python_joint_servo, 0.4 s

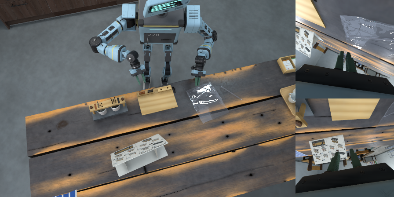R joints 105 49 -80 120 61 -66 48, 536 -139 1098, 62 32 -72, -46 89 0, 32. L joints 2 40 -4 130 15 -53 46, 446 322 887, 82 -8 -57, -10 96 -27, 9. Torso joints 471. Base. Camera 1390 -88 2741, -40 0 -92, -1 100 0
right.servo_j([1.838, 0.854, -1.401, 2.093, 1.060, -1.152, 0.844])
right.gripper.move(0.032)
left.servo_j([0.039, 0.691, -0.066, 2.270, 0.262, -0.928, 0.811])
left.gripper.move(0.009)
torso.move(0.471)
base.move(0.000, 0.000, 0.000)

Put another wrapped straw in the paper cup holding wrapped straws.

right.servo_j([1.889, 0.649, -1.378, 2.046, 1.164, -1.144, 0.742])
left.servo_j([0.038, 0.603, -0.171, 2.279, 0.069, -0.680, 0.710])
left.gripper.move(0.006)
torso.move(0.470)
